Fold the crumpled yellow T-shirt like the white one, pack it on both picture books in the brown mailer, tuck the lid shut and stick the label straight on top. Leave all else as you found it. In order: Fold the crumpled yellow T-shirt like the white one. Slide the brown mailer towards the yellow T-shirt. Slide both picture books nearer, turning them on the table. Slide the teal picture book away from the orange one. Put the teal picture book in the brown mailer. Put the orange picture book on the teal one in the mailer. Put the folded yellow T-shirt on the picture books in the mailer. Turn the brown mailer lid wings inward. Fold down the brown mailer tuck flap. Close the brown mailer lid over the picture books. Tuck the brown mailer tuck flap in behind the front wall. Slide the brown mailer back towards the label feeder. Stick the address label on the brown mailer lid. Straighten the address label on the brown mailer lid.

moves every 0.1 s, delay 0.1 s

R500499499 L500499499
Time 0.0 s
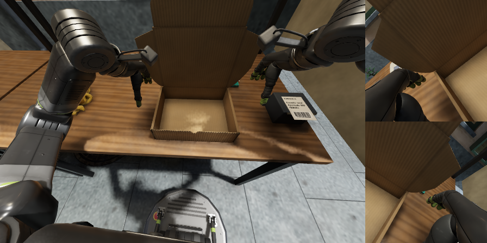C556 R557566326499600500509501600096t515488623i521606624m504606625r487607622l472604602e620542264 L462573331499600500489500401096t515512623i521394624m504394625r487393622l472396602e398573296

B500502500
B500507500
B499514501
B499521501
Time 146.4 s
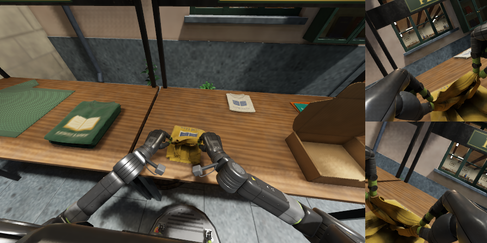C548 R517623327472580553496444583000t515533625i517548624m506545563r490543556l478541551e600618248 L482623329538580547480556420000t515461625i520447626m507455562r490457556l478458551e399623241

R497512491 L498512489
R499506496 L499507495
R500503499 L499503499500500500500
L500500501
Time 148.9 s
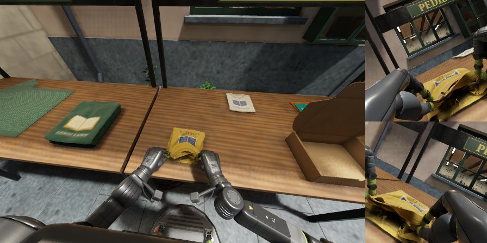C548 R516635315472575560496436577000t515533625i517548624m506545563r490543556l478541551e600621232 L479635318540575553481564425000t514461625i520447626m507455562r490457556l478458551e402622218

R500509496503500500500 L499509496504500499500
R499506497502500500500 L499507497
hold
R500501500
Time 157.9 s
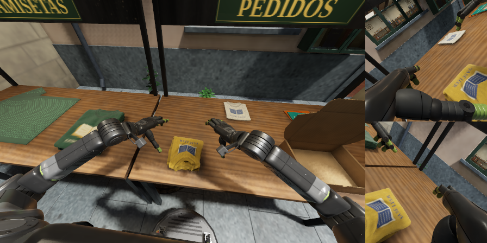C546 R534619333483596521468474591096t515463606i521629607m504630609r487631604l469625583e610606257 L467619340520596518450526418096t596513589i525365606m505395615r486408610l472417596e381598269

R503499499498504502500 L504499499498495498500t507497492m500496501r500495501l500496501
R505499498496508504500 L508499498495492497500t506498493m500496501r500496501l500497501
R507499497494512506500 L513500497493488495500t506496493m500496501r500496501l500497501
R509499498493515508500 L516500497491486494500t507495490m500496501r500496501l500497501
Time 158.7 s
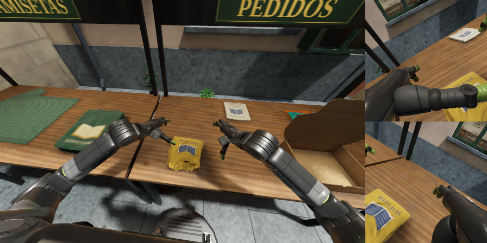C546 R538619332473595514497485599096t515463606i521629607m504630609r487631604l469625583e608609255 L475619338528596508477515404096t612504568i525365606m504384618r486395612l471408598e391608274

R510501496492516508500 L516499495491484494500t505495489m500495500r499496501l499496500
R509500496492515508500 L516500495491484494500t505495489m500495500r499496500l499497500
R509500496492516508500 L516500495491484493500t504495489m500496500r500496500l499497500
R509500497492516508500 L516500496490484493500t503495491m500496500r500496500l499496500
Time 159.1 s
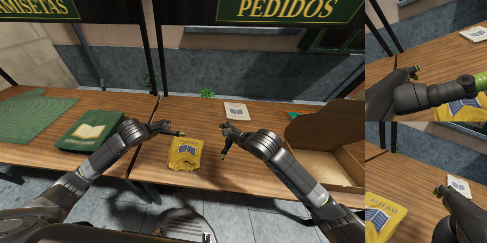C546 R542619330465593510519496598096t515463606i521629607m504630609r487631604l469625583e607611254 L481620336535594503499504400096t619498555i525365606m504378618r485390613l470403598e402614277

R510501497492516508500 L516500496490484494500t503495489m500496500r500496500
R509501497492515509500 L517500496490484494500t502495491m500496499r500496500l499497500
R509501496492516509500 L517500496491484494500t502497492m500495499r500496500l499496500
R509500496492516508500 L516501496490484493500t501497493m500495499r500496500
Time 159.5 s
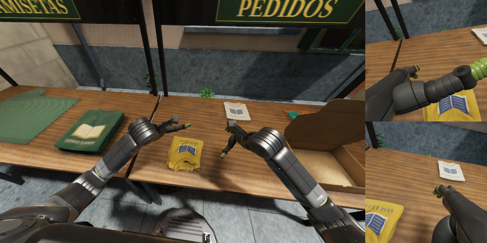C546 R545620329457590509538509592096t515463606i521629607m504630609r487631604l469625583e605613253 L487620335542591500520490402096t622491543i525365606m504373617r485385613l469399598e413619280

R509500496492516508500 L515501496490485494500r500496500l499496499
R509499496492516508500 L515501495490484494500m500496499r500496499l499496499
R509501496492516508500 L516501494491484494500m500496499r500496499l499496498
R509501496492516508500 L516501494491484493500m500496498r500496499l499496499e526505501
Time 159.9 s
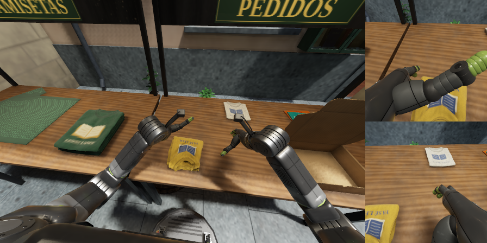C546 R548620328449586510555524580096t515463606i521629607m504630609r487631604l469625583e602615253 L494620333550586498538476411096t623489537i525365606m504367616r485380613l468393597e424622281

R509501496492516508500 L516501494491485493500m500496498r500496499l499496498e519500505
R508500496492516509500e497502500 L515500495490484494500m500496498r499496499e515497509
R509500496492515508500e504497500 L515501495490484494500r499496499l499496498e514496509
R509500495492515508500e509493499 L516500496490484493500m500497499r499496499e510493512
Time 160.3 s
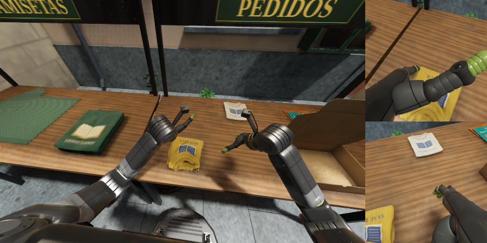C546 R551621326442580513567538564096t515463606i521629607m504630609r487631604l469625583e600617253 L500621331558582499553462424096t623489537i525365606m504362614r485374611l467389595e432623283

R510500496492516508500e512491499 L517500495490484493500m500497499r500496499l499497499e501488518
R509500496492516509500e512490499 L516500495490484494500m500497499r500496498l499496498e497484522
R509500496492516508500e513490499 L514501495491484494500m500498499r500495497l499496497e498485520
R508500495492516508500e513490498 L514501496491484493500r500495497l499496497e502488515
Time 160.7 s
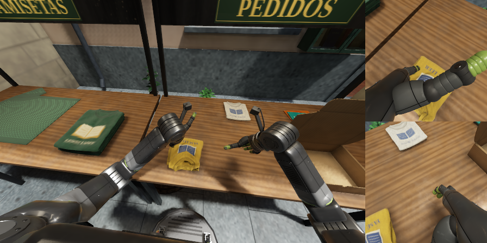C546 R555621325436575517573552544096t515463606i521629607m504630609r487631604l469625583e604614252 L507621330565576502563448443096t623489537i525365606m504358612r484369609l466383593e434619289

R508500495492516508500e513489498 L514500495490484493500l499498498e506492511
R507500496492515508500e513489497 L515500495490485493500r500498498e509493508
R507500496493513507500e513488497 L513500495492487494500r500499499l499499499e507494507
R505500497495511506500e512489496 L510500496494490495500l499498498e505495506
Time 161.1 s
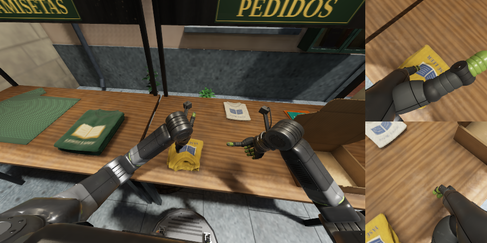C546 R558621324433570523574563523096t515463606i521629607m504630609r487631604l469625583e609610251 L513621328570571507568436463096t623489537i525365606m504358612r484365606l465382591e436616294

R503500497496508505500e511490497 L507499497495492497500e504496505
R501499498497505503500e507493498 L505500498496495498500e503497504
L502500499498497499500
hold
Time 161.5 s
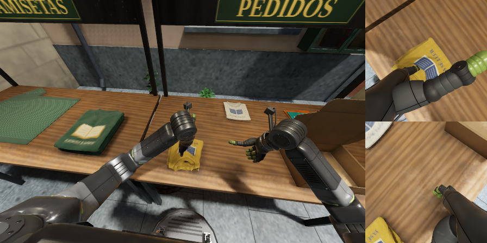C546 R559621323431568526572568513096t515463606i521629607m504630609r487631604l469625583e613606250 L516622327572569509568432474096t623489537i525365606m504358612r484364606l464380589e438614295

R499499499500500500500
hold
hold
hold
L498499499
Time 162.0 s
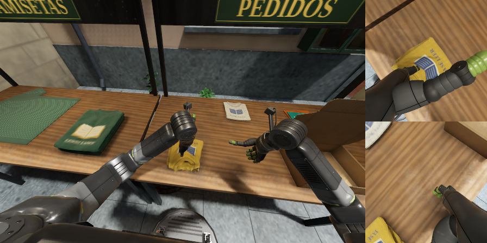C546 R559621323431567526572569512096t515463606i521629607m504630609r487631604l469625583e613606250 L516622328572569510568432475096t623489537i525365606m504358612r484364606l464380589e438614295

R498499500 L497499499
hold
hold
hold
Lt498503515
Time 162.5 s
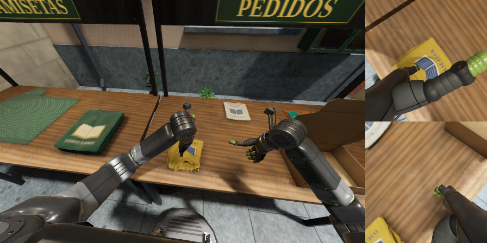C546 R559621323431568526572569512096t515463606i521629607m504630609r487631604l469625583e613606250 L516622327572569510568432475096t623489537i525365606m504358612r484364606l464380589e438614295

R499499499 Lt493503527
Lt493503525
Lt493503520
Lt490506519
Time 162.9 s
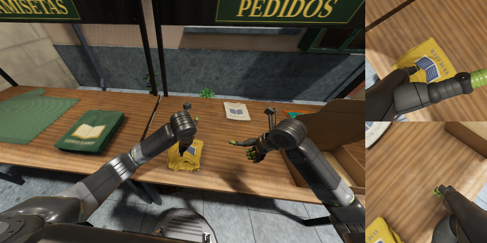C546 R559621323431567526572569512096t515463606i521629607m504630609r487631604l469625583e613606250 L516622327572569510568432475096t617493562i525365606m504358612r484364606l464380589e438614295

Lt490507517
Lt492506512
Lt493504509
Lt492504509
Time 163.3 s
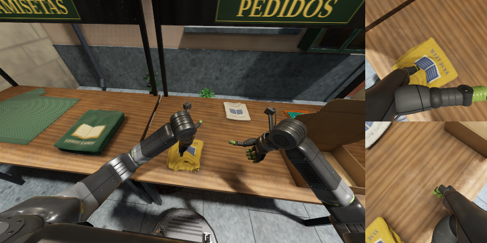C546 R559621323431568526572569512096t515463606i521629607m504630609r487631604l469625583e613606250 L516622327572569510568432475096t606500581i525365606m504358612r484364606l464380589e438614295

Lt492504509
Lt493504507
Lt493503507
Lt493503507
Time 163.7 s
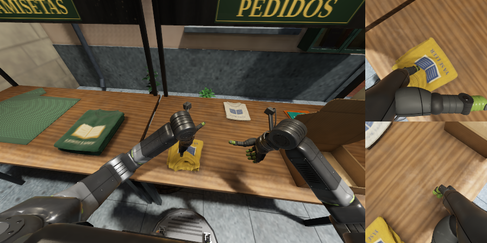C546 R559621323431568526572569512096t515463606i521629607m504630609r487631604l469625583e613606250 L516622327572569510568432475096t597505591i525365606m504358612r484364606l464380589e438614295

Ri504496505m500496506r497496505l496494507 Lt492503507l501501501
Lt488503509l501501501
Rr498496505 Lt489503508
Ri501501501m500496505r500498504
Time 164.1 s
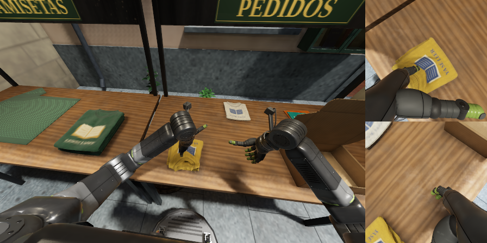C546 R559621323431568526572569512096t515463606i524626611m504627614r485627608l465620589e613606250 L516622327572569510568432475096t585509601i525365606m504358612r484364606l464381590e438614295

Ri500503499m500498504r500499502
Ri500504498m500500503r500501501
Ri500505497m500503501r500504499
Ri500505497m500505499
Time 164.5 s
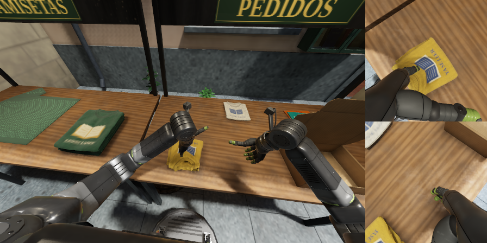C546 R559621323431568526572569512096t515463606i524629610m504625618r485627611l465619590e613606250 L516622327572569510568432475096t580510604i525365606m504358612r484364606l465381590e438614295

Ri501504497m500505499r499504498
Rm500505498r499505497
Ri500501499m500505499
Ri500501499m500505498r500504497
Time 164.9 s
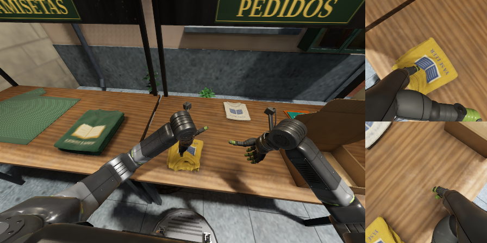C546 R559621323431568526572569512096t515463606i525634607m504632616r484633608l465619590e613606250 L516622327572569510568432475096t580510604i525365606m504358612r484364606l465381590e438614295

Rm500504499
Rm500505498r500501499
Rm500504498 B500497500
Rm500504498 B501491500
Rm500504498 B502484500
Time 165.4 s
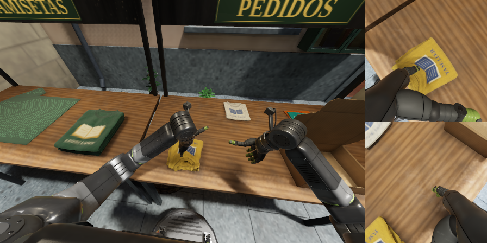C546 R559621323431568526572569512096t515463606i525635606m504639614r484636606l465619590e613606250 L516622327572568510568432475096t580510604i525365606m504358612r484364606l465381590e438614295

B502478500
L503499500 B502472500
B503465500
B504459500
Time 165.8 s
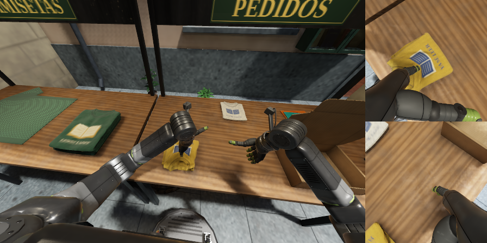C546 R559621323431568526572568512096t515463606i525635606m504643612r484636606l465619590e613606250 L516622327572568510568431475096t580510604i525365606m504358612r484364606l465381590e438614295

B504455499
B504451499
B505446500
B505441500
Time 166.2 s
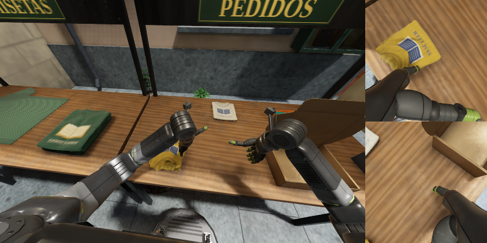C546 R559621323431568526572568512096t515463606i525635606m504643612r484636606l465619590e613606250 L516621327572568510568432475096t580510604i525365606m504358612r484364606l465381590e438614295

B505438500
B506436499
B506435500
B506433500
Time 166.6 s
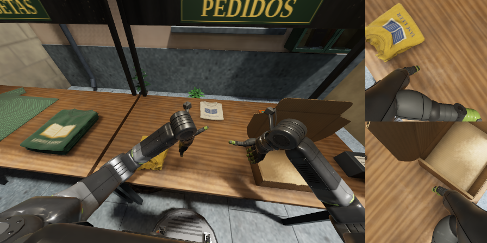C546 R559621323431568526572569512096t515463606i525635606m504643612r484636606l465619590e613606250 L516621327572569510568432474096t580510604i525365606m504358612r484364606l465381590e438614296

B506433500
B506433499
B506435499
B506436500
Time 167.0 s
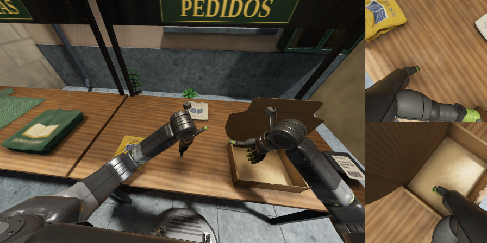C546 R559621323431567526572569512096t515463606i525635606m504643612r484636606l465619590e613606250 L516621327572569510568432475096t580510604i525365606m504358612r484364606l465381590e438614295

B506437500
B505439500
B504444499
B504447499
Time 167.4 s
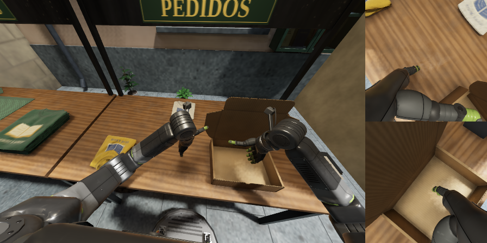C546 R559621323431567526572569512096t515463606i525635606m504643612r484636606l465619590e612606250 L515621327572569510568432475096t580510604i525365606m504358612r484364606l465381590e437614295

B504452500
B504457500
B504463500
B503469500
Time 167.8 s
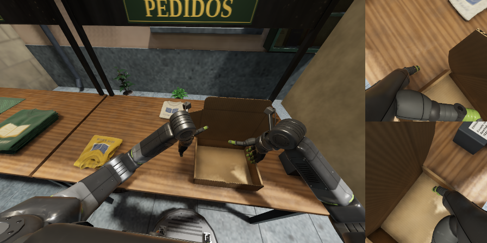C546 R559621323431567526572569512096t515463606i525635606m504643612r484636606l465619590e612606251 L515621328572569510568432475096t580510604i525365606m504358612r484364606l465381590e437614295

B502475500
B502481500
B501487500
hold
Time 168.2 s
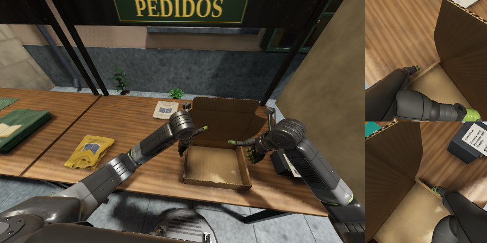C546 R558621323431567526572569512096t515463606i525635606m504643612r484636606l465619590e612606251 L515621328572569510568432475096t580510604i525365606m504358612r484364606l465381590e437614295

hold
hold
hold
hold
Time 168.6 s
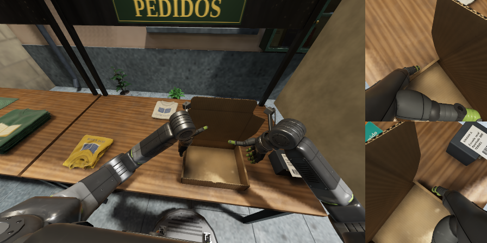C546 R559621323431568526572568512096t515463606i525635606m504643612r484636606l465619590e612606251 L515621328572568510568432475096t580510604i525365606m504358612r484364606l465381590e437614295

hold
hold
hold
hold
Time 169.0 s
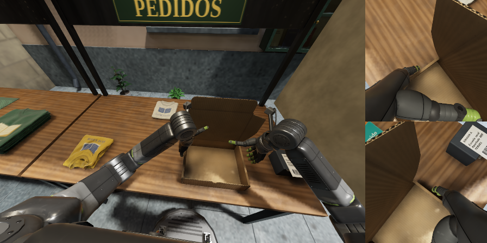C546 R559621323431567526572569512096t515463606i525635606m504643612r484636606l465619590e613606250 L516621327572569510568432475096t580510604i525365606m504358612r484364606l465381590e438614295

R500502499e503497498 L497502499
R502505499e507494495 L496506499e491498501
R504510499e509493492 L496510500
R503512499e507494492 L496513500
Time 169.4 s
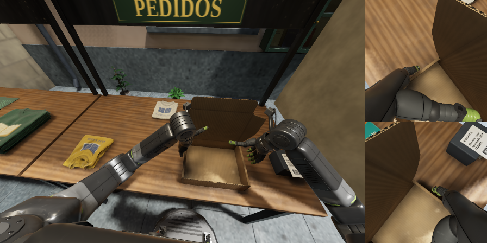C546 R560622323431568526572569512096t515463606i525635606m504643612r484636606l465619590e614605249 L515622327572569510568432475096t580510604i525365606m504358612r484364606l465381590e437614295

R501515500e504498492 L497516500
R500515500500501499500 L498517499
R499516499 L499517499
R498516499 L500515500
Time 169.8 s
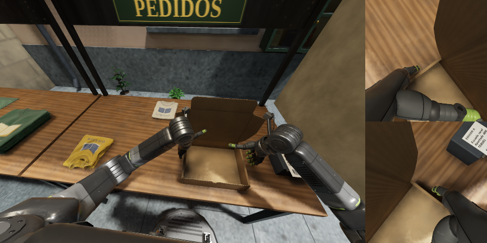C546 R561628323431568526572568512096t515463606i525635606m504643612r484636606l465619590e616604246 L515628328572569510568432474096t580510604i525365606m504358612r484364606l465381590e433615294

R497512499 L501512500
R495508499 L502507499
R493503500 L504504498
R492501500 L505501499
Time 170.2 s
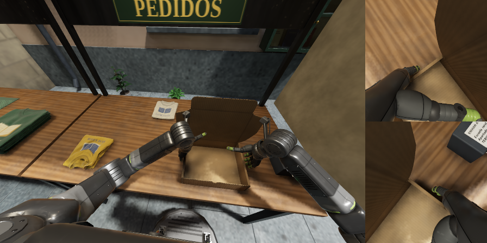C546 R560633322432568526572568512096t515463606i525635606m504643612r484636606l465619590e615606245 L515633327572569510568432475096t580510604i525365606m504358612r484364606l465381590e433617292

Li501497497
L501499500i501496495
Rl499500500
Ri500499501l499499501
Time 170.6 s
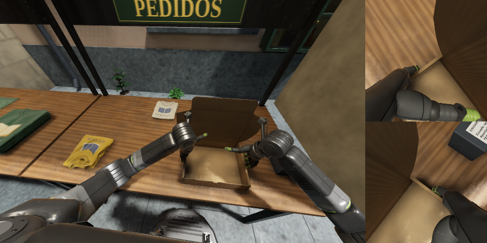C546 R558634323432568526572568512096t515463606i525635606m504643612r484636606l465619590e614607245 L517634327572569510569432475096t580510604i525363605m504357612r484364606l465381590e434617292

Ri500499502l499498502 Li500498498
R495499501i499498503l500499501 L497499500i500499499l500501501
R490499502l500499502 L493499501
R482499504l501499502 L485500504i499500500l500501502
R475499507i500499501 L476500507i500500499r500501501l500502502
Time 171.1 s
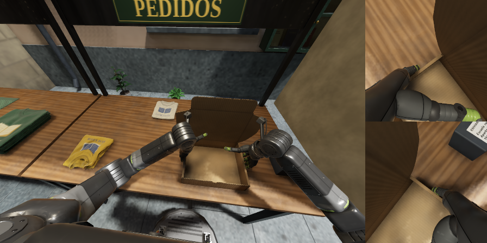C546 R557634323432568526573568512096t515463606i525635606m504643612r484636606l464619591e613607247 L516634327572569510569432474096t580510604i525363605m504357612r484364606l464381590e433617292

R470499509l502499501 L470500509
R468499510i501500500l501502497 L468499509r500500501l499500500e471495497
R466499509i501503497l500503496 L469499509i500497497l498497497
R466500509i501504496l499503496 L471499510i500495495
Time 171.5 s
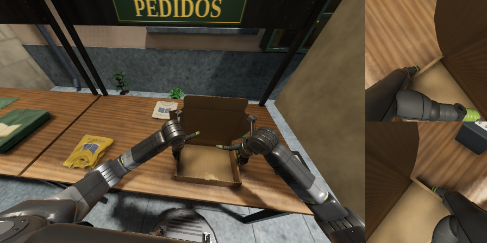C546 R548634326432569526573568512096t515463606i525635606m504643612r484636606l466619591e607611253 L506634330572569510569432474096t580510604i525366607m504357612r484364606l465383592e425616290

R466500509l497503497 L471500510l499497496
R468500509i500499501r500500501l496503497 L470500510i501496495
R468500509i499497503m501498501r500499502l495502497 L470499509i501497497r499499498l501499499
R468499509m501498501r500497503l498501498 L470499509i500499499r499498498l500497496
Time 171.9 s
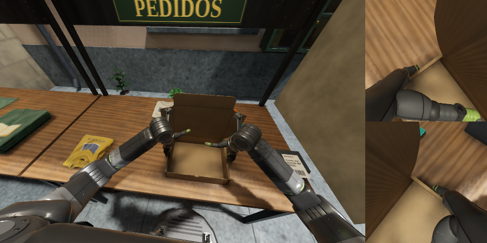C546 R536634329432569526573568512096t515463606i526639603m504644611r484637605l464621588e598615261 L495634334572569510568432474096t580510604i525363604m504357612r484363606l464380589e415614288

R468499509i499497503m501497501r501496504l501498502e478503518 L470499510r500501500
R468499509501500501500i499498502m501497502r501495503l503497503e479501518 L470499510i500502502l499497496
R469499509i499500500m500497502r501497502 L470499509i500503503m500502502l499497496
R469498510i500504496r500501498 L470500508m500503502r501503502l498497496e475490491
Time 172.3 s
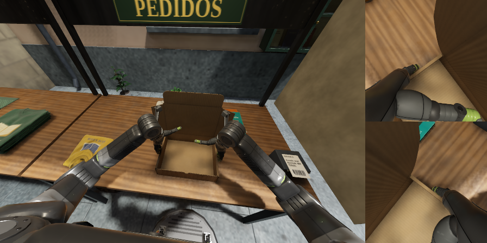C546 R525634333432569526573568512096t515463606i525636605m505642611r484636607l463620589e589616268 L484634338572569510568432474096t580510604i525362603m504356611r484363605l464379588e407612285

R469498510m499499502r500501499 L470499507m500504503r501504504l499498498
R469498509m498498503r500500499l501499501 L470499507i500499499m500505503r501504504l499500500
R470499508i500498501m498496504l502497504 L470499508i500496496m499504503r500504504l500501502
R470499508i500497503m499496504r499498501e478496515 L471499508i500497496l501503503
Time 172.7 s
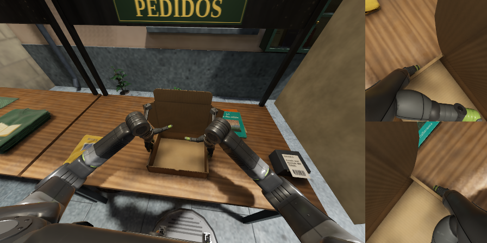C546 R513634337432568527573568512096t515463606i525640602m504643612r484637605l464620589e580616274 L472634341572569510569432474096t580510604i525364605m504358612r484364606l463377586e398608282

R469499509i500496504r499498502e482491519 L471499509i500500499m499501502r499502502
R469499509m501496503r500499502e483489519 L471499509i500504503m499499500r499501501l500500499
R470500509m502499500r501498503l500500499 L471499509m500499499r499500499l499497496
R470499510m502503496r501497503l498503496 L471499509i500502503m500498498r499498497
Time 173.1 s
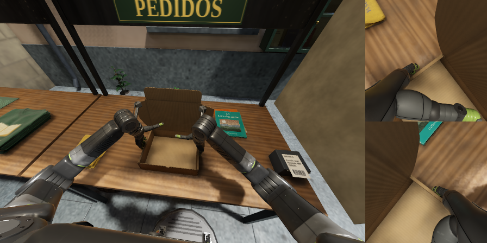C546 R502634340432569527573567512096t515463606i525636605m504642613r483636606l465619591e573613281 L461634345572569510569432474096t580510604i525363603m504358613r484365607l465381591e391604278

R471499509m502504495r500500501l498503497 L473500508500500499500m501498498r500497496
R474500507m500503496r500501499l497503497 L476500507m501499499l499497496
R479500505i500500499m499499501r500501499l497503497 L481500506m501501500r501500500
R485499504i501501498r500502497l498503497 L486500504i500497497m500501501r501502502l498497496
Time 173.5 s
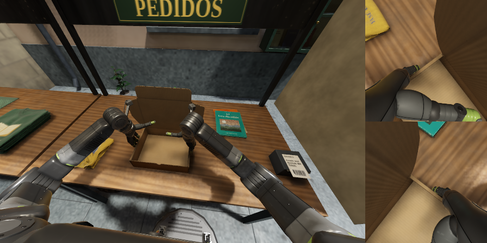C546 R492634344432568526573568512096t515463606i525636605m506645609r484637606l464620589e564611285 L450634348573568509568431474096t580510604i525364605m504356611r483362604l464380590e387601275

R490499503m499498503r500501498l501500500 L491500502i500496495
R496499502i500498502r500500499l502499501 Lr500501502l499498498
Ri500496505m499497503r500498502l502497503 Li500499499l500499499
Rm499495504
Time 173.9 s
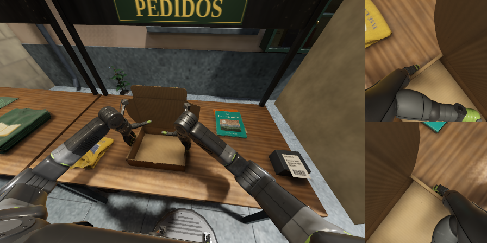C546 R487634345432568527573568512096t515463606i526637603m504644611r484638604l463621588e560611286 L446634350573568509568431474096t580510604i525362604m504357611r484363605l464379589e385600274

Ri499496504m499495504l501498503 Li501500500m500501501r500502501l501501501
Ri499495505m500495503l501498503 Li500502501m500503501r500503502
Ri499496503l500499501 Lm500504502l501502502
Ri499501499m500498500 Li500499499m499504502r500504503
